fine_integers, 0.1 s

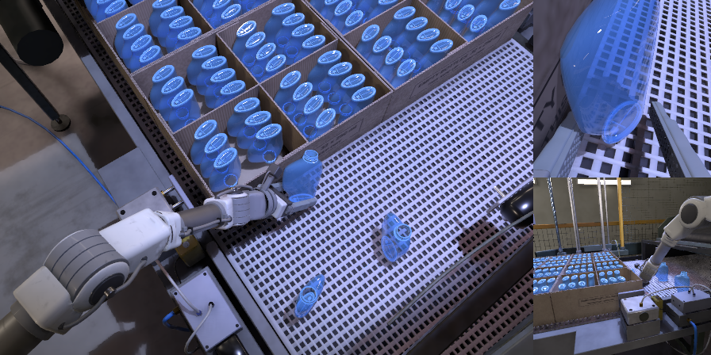R 794 128 626, 73 -1 -68, 16 -97 18, 60. Camera 511 -175 1622, 22 36 -91, 82 -57 -2
79356,12804,62647,27651,3369,12074,6036

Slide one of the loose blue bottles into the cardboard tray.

79487,12856,62447,27649,3385,12079,6036
